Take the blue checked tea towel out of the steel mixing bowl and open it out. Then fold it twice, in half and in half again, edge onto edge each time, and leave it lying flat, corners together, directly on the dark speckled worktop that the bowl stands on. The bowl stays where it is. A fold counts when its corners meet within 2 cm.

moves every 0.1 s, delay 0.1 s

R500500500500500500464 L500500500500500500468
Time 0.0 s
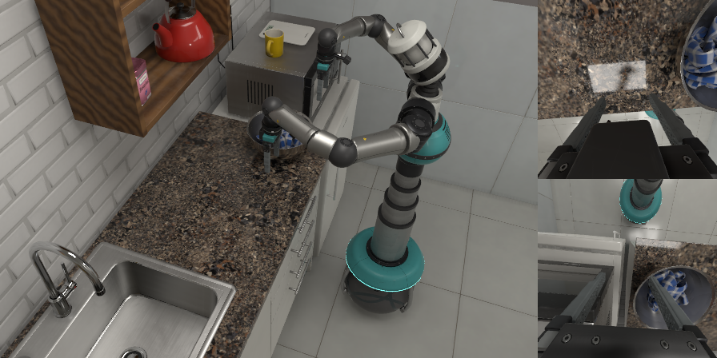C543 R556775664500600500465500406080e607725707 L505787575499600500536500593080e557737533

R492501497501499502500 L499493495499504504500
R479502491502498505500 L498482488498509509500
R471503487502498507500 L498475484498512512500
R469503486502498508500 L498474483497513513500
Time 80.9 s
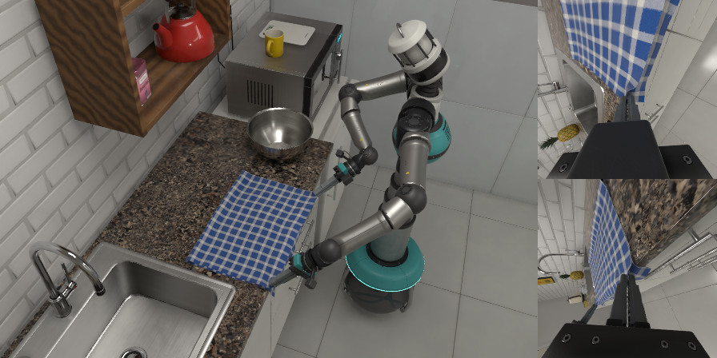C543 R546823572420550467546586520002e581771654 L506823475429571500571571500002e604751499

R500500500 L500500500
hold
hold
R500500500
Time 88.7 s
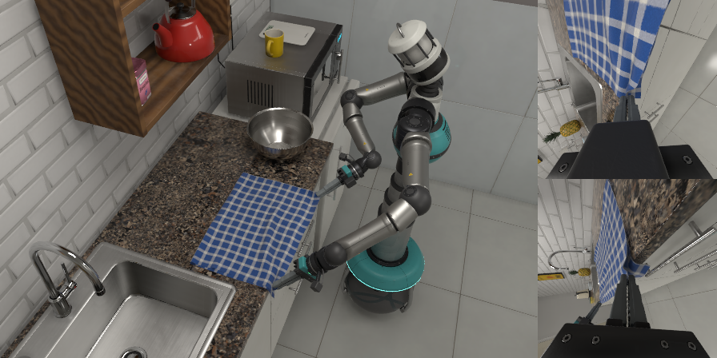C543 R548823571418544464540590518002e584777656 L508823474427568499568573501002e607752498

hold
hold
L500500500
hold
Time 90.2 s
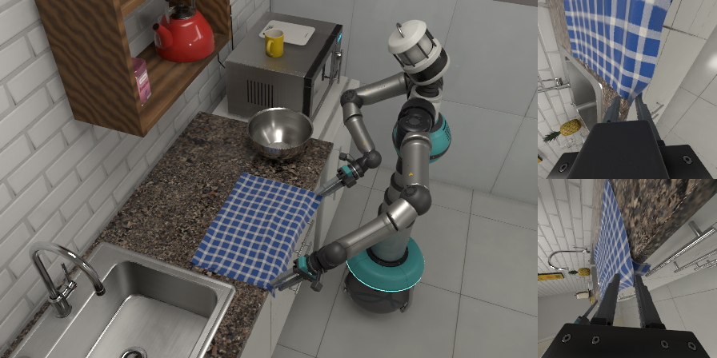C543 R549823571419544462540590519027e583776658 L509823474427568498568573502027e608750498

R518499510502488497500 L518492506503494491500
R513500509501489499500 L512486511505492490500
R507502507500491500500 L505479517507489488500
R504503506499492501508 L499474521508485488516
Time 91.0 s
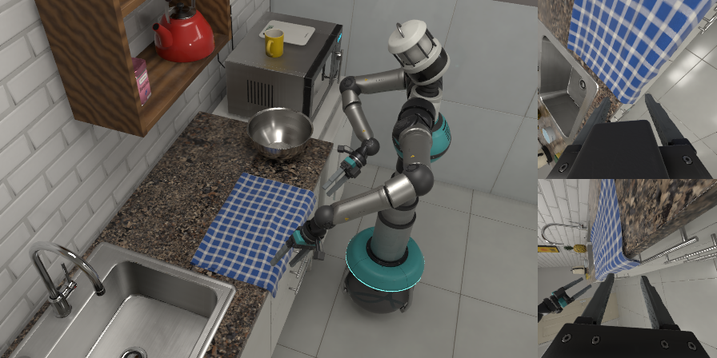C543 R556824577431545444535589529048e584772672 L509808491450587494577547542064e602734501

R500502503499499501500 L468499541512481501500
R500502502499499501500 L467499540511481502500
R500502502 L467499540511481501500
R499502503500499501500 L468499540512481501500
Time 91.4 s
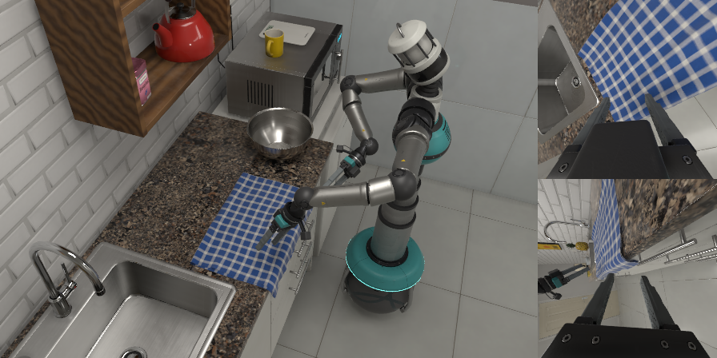C543 R556825578431544442533590528048e585772674 L497807506451587494563540566064e590745503

R500502503499499501500 L468500539512481501500
R500502502499499501500 L469502538511482502500
R500502502 L470507535509485502500
R499502502 L472511531508487503500
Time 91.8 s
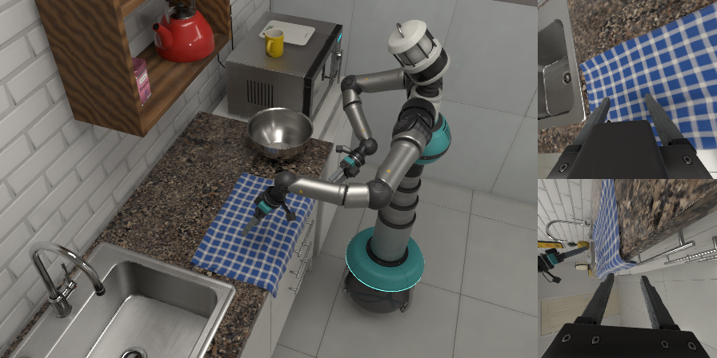C543 R556826579431542441532591528048e586773676 L483808522450587496542528587064e577760512

R499502501499500501500 L474514529507489504500
R500502501 L475516528507490504500
R500502501 L475517527507490504500e481513523
R499501501 L476516524506490504500
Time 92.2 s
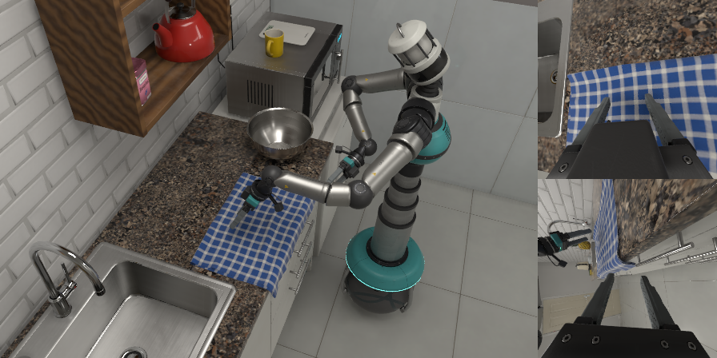C543 R556827580431541440531591527048e586774676 L470815536446584497523518596064e568768522

L485509515
L495503506501498501500
hold
hold
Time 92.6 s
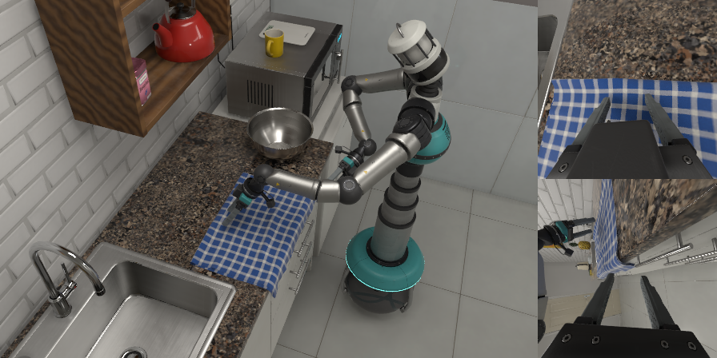C543 R556827580431541440531591527048e586774677 L466818540444583497517515597064e565770526

L500504499504494501500
L500507499508488502500
L500509500510486503500
L500510501510486503500
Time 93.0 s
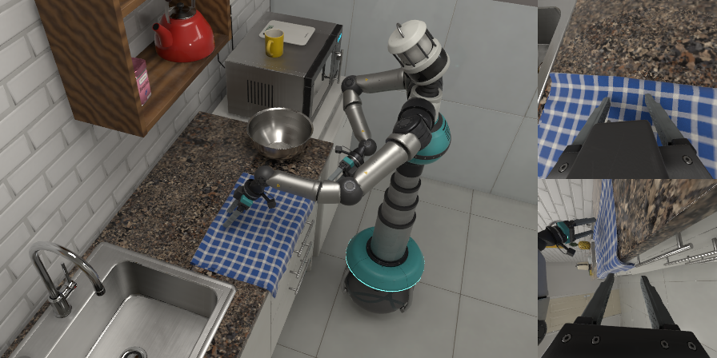C543 R556827580431541440531591527048e586774677 L466819540443582497506508600064e566772526

L501511500506491502500
L500512500502496501500
L495509502501500500500
L491506504500502500500
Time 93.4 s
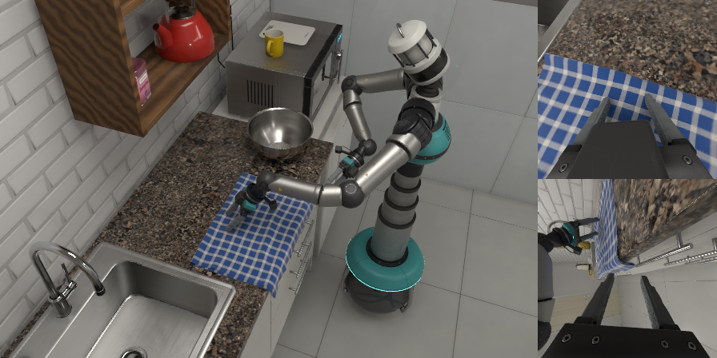C543 R556827580431541440531591527048e586774677 L466823540440580496494500600064e566774527

R499501500 L488506505500502501500
L489506506500502501500
L489506506
L489506505500502500500
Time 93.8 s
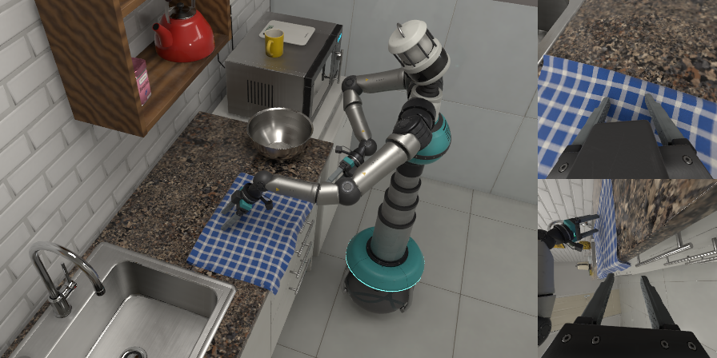C543 R556827580431541440531591527048e586774677 L461823542439579498497500600064e563774531

L493506504
hold
hold
hold
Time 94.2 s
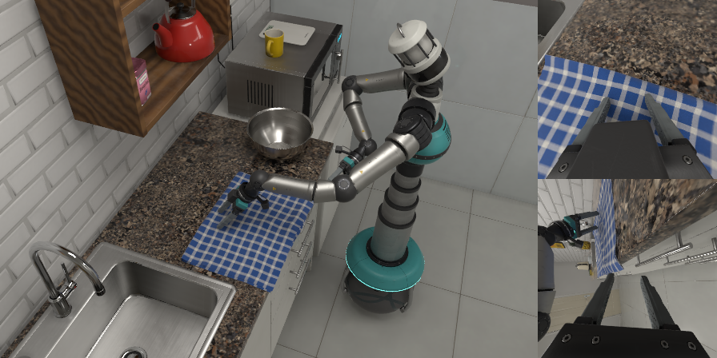C543 R556827580431541440531591527048e586774677 L458823543438579498498501600064e562774533

R497500498 L500504501501501499500
R489501491e496497491 L502494503501504498500
R480502483e494498483 L504483507500507496490
R478502482e494498483 L506480517500509496470
R482501485e495498485 L509487530500509496500
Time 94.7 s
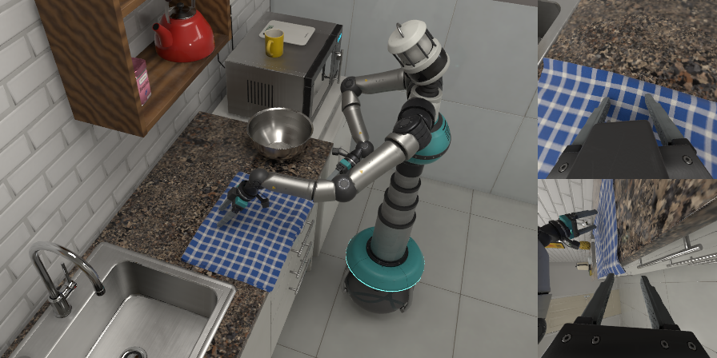C543 R550827575431541440531591527048e584774671 L460819545441581502504500600057e561772532

R485500488e496497487 L510493538500509497500
R487500489500500500460 L510496541500509497500
R489499490500500500460 L511497541500509496500
R491499492500500500460 L511498541499509496500
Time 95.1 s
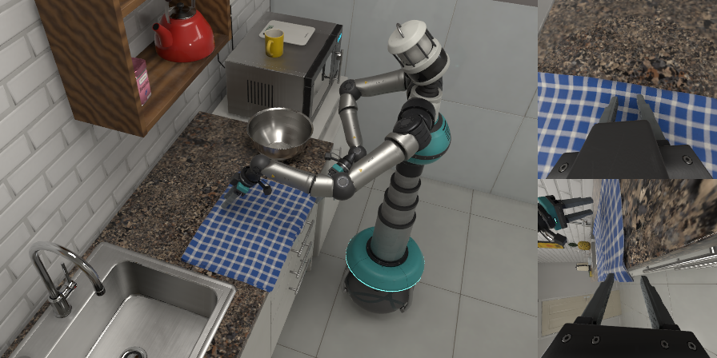C543 R544828570431541440531591527041e583773666 L464816561446583510518500598034e560772535

R494499495500500500463 L511500539499509497500
R497499497 L511502536499508497500
R499498499 L511503535499507497500
R501498501 L510503534499507497500
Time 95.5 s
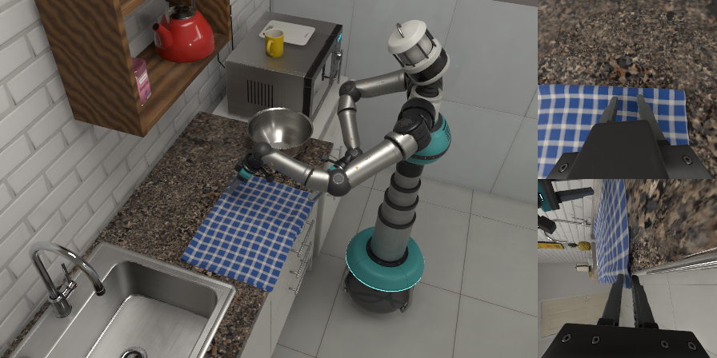C543 R541826568431540440530591527003e583772664 L469816580452586515531501595034e557774540

R503502503 L510503533499508498500
R503502503 L510503534500508498500
R503501503 L511504534500507497500
R502501503 L510504531499507497500
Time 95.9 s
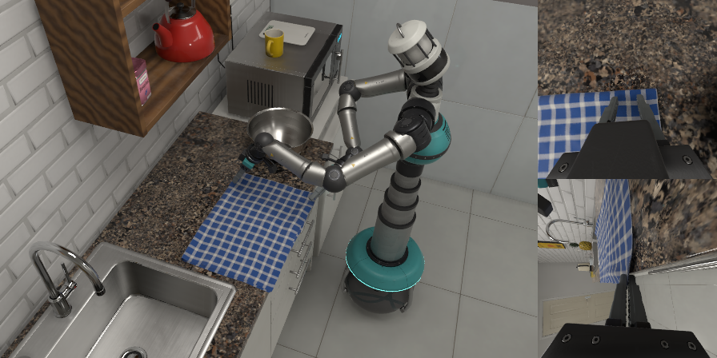C543 R542826568431540440530591527003e583772665 L473817593457588519541500591034e555775547

R501501502500500500500 L506502519
L502500507
hold
L500500500
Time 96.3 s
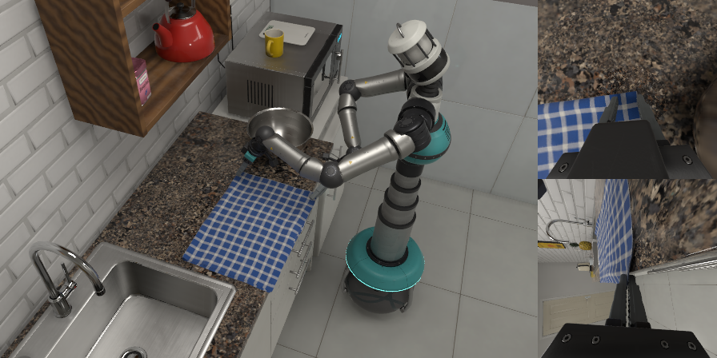C543 R542826569431540440530592527003e583772666 L475818600459589520545500589034e554775550

L500501500500500499500
L497507501499497497500
L494513503498493495500
L495515503
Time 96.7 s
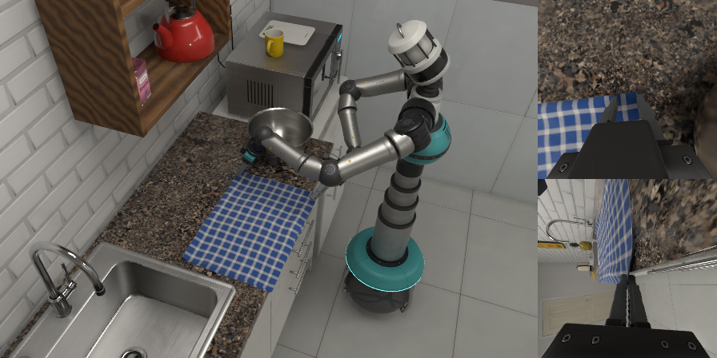C543 R542826569431540440530592527003e583772666 L474821600462591517540499591034e553775554

L497511502499498499500
L499507500
hold
hold
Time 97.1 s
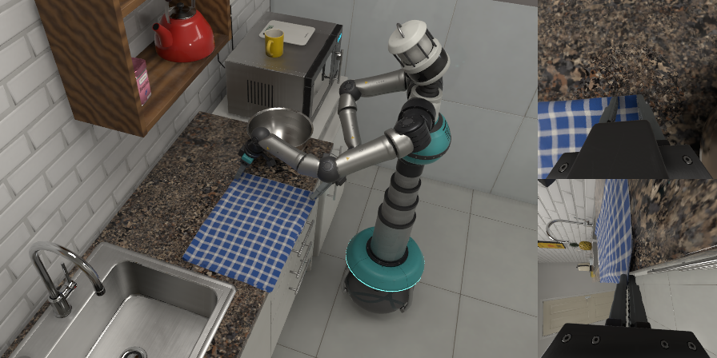C543 R543826569431540440530592527003e583772666 L473824601463591516539500592034e552775556

R500500500 L500502500500500500490
L500502500500500500490
L500502499500500500490
L500502499500500500490
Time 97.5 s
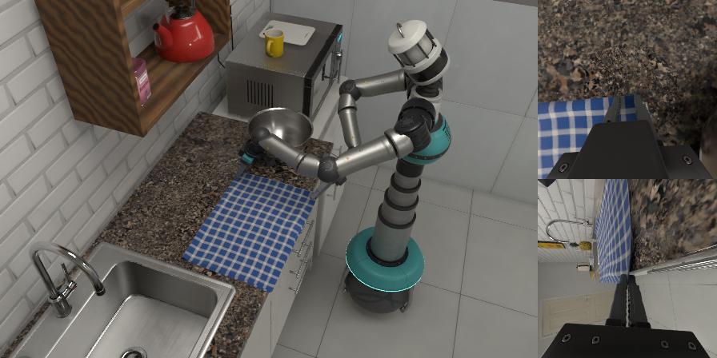C543 R543826569431540440530591527003e583772666 L473824601462591516539500592024e553776556

L500502499500500500490
L500502499499500499490
L500502499499500499492
L500502500500500500493
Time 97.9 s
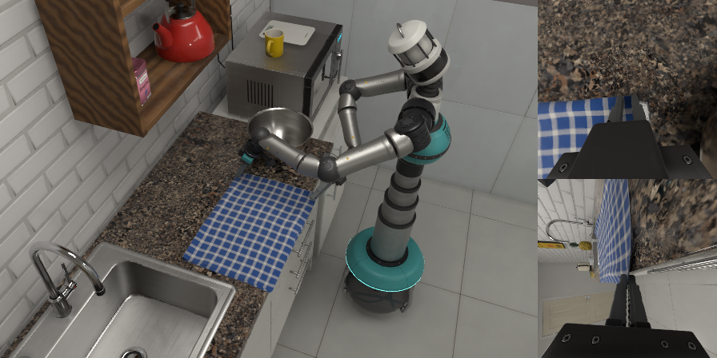C543 R543826569431540440530591527003e583772666 L473824601463591516539500592009e552775556

hold
L501502499500500500495
hold
hold
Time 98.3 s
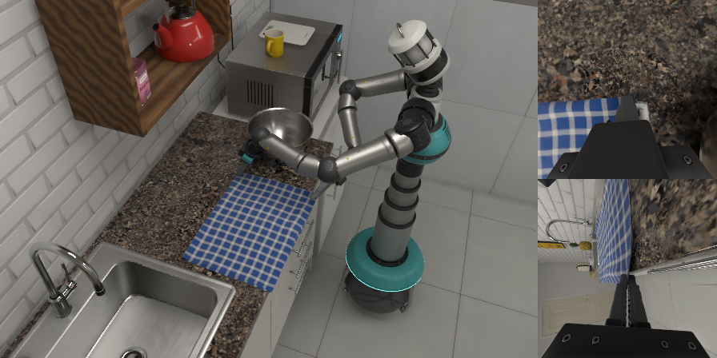C543 R543826569431540440530591527003e583772666 L473824601462591516539500592000e553776556

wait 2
L501496500498500496537
L501491500497500494500
L500492502494500494500
L501497500492500494500
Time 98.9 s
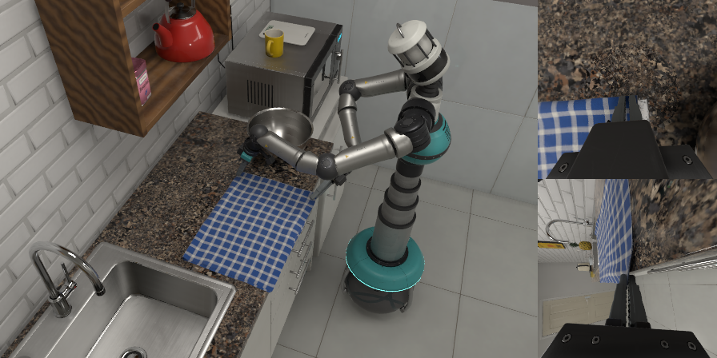C543 R543826569431540440530591527003e583772666 L473821601467594513539501592015e550772561

L501499501491500494500
L501500501491500494500
L501499501494500497500
hold
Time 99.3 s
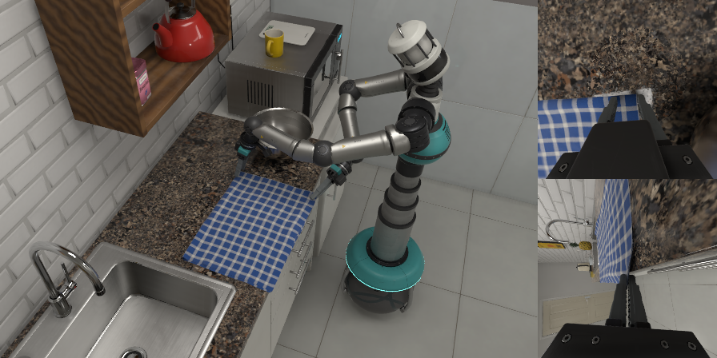C543 R543826569431540440530591527003e583772666 L474821602476597500539509592037e548767571

hold
hold
L499505502
L498509503
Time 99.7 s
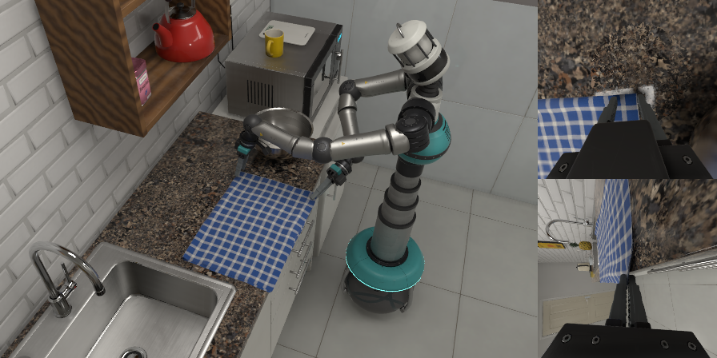C543 R543826569431540440530591527003e583772666 L474821601475597500539510592037e548767571

L499510502
L500508501
L500506500
hold
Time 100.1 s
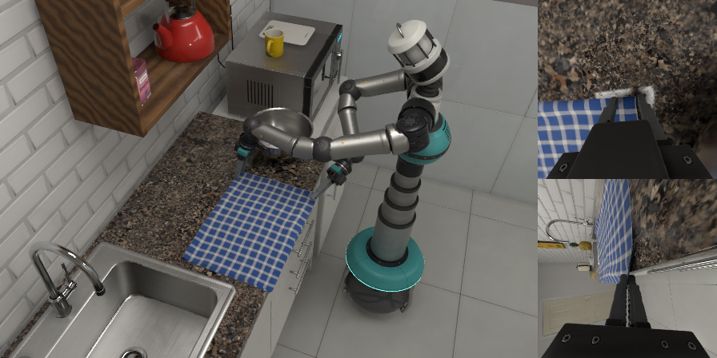C543 R543826569431541440530591527003e583772666 L473824602475597501539509592037e549768572

hold
L500505500499500499491
hold
L499504497499499500500
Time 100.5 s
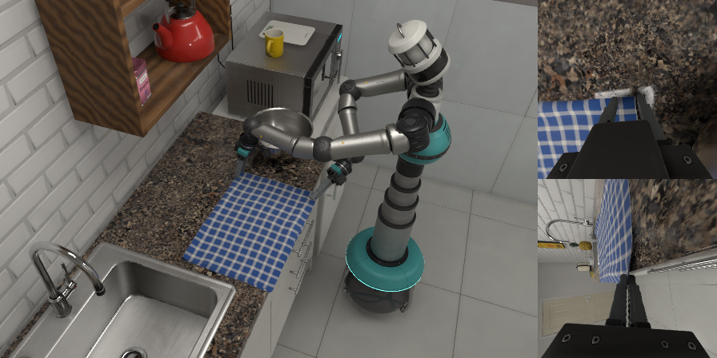C543 R543826569431540440530591527003e583772666 L474824603476597501539509591028e548767574

hold
L498504496499499501497
hold
L498504496499500500490
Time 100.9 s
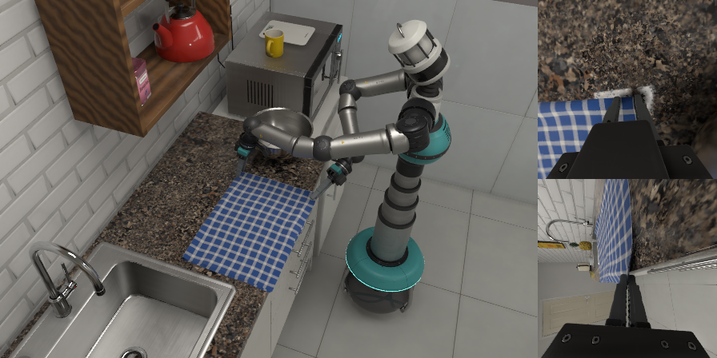C543 R543826569431540440530591527003e583772666 L474824603476597501539509592026e549768573

L498504496499500500490
hold
hold
hold
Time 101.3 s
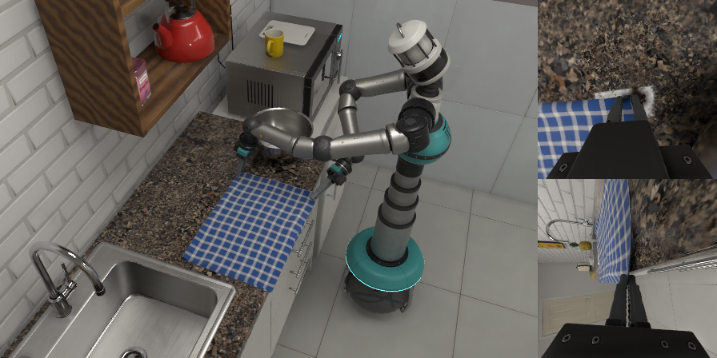C543 R543826569431540440530591527003e583772666 L473824602476597501539509592017e548768573

L500504498499500500491
hold
hold
hold
L501504498500499499495
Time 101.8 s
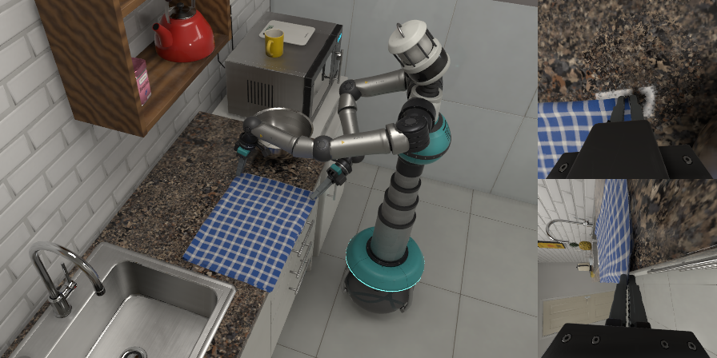C543 R543826569431541440530591527003e583772666 L473824603475597500539510591010e549768573

L501504498500499499495
L501506498500500499500
L501506498
hold
hold
